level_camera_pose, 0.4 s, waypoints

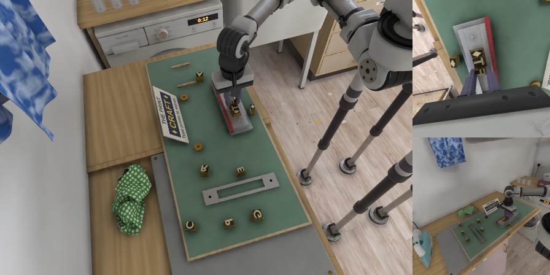R 27 695 575, 0 100 0, -96 0 -26, 23. Base. Camera 1624, -7 84 53, 100 8 0
R507674394500600500404500474023 B500500500

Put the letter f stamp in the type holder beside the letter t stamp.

R507676393500600500404500473019 B499500500
